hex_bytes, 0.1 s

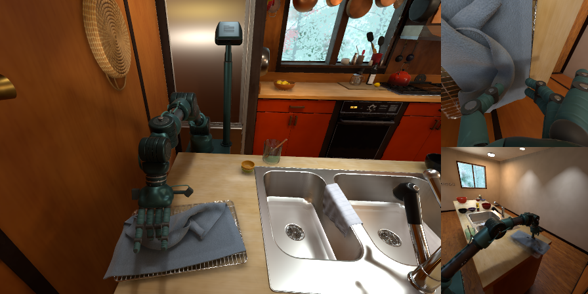R -192 530 384, -2 92 -39, 13 -38 -91, 39, tips 0 -29 144, 35 102 130, 12 27 146, -12 27 146, -35 98 134. Camera 1552, 0 52 85, 100 0 0

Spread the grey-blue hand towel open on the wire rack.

7557937A1800800800AF780080080080080080080080080080080080080081A7F1
